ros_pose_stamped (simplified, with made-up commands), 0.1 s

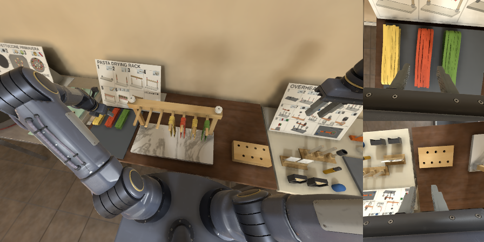R 385 -399 372, 0 0 -100, 0 100 0, 30. L 451 535 84, 30 -1 -95, -3 -100 0, 52. Base. Camera 42 11 731, 55 9 -83, 16 -99 0
right_pose: {position: {x: 0.3855, y: -0.3986, z: 0.3718}, orientation: {x: 0.000, y: -1.000, z: -0.002, w: 0.002}}
right_gripper: {position: 0.0298}
left_pose: {position: {x: 0.4509, y: 0.5354, z: 0.0835}, orientation: {x: 0.988, y: -0.015, z: 0.153, w: 0.001}}
left_gripper: {position: 0.0522}
base: {forward: 0.0000, left: 0.0000, turn_left: 0.000}

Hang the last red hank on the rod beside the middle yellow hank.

right_pose: {position: {x: 0.3857, y: -0.3983, z: 0.3718}, orientation: {x: 0.000, y: -1.000, z: -0.002, w: 0.002}}
left_pose: {position: {x: 0.4518, y: 0.5356, z: 0.0617}, orientation: {x: 0.988, y: -0.015, z: 0.153, w: 0.001}}
base: {forward: 0.0000, left: 0.0001, turn_left: 0.000}
